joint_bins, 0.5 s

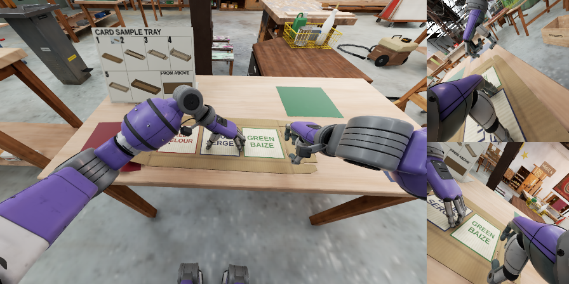R joints 90 73 -74 142 36 -74 73, 436 -215 916, 9 0 -100, 100 -1 9, 29, tips 16 16 107, 16 77 107, 6 44 74, -10 40 66. L joints 76 23 -51 96 73 -77 -36, 478 -24 855, 1 -2 -100, 0 100 -2, 96, tips 15 12 123, 21 -106 124, 5 -107 125, -13 -107 122. Torso joints 400. Base. Camera 172 3 1273, 62 3 -78, 4 -100 0

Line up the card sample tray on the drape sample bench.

128 128 128 128 128 128 128 77 128 128 128 128 128 128 128 128 128 128 128 128 138 124 130 129 124 122 147 255 128 128 128 128 128 128 127 126 128 128 128 128 128 128 128 128
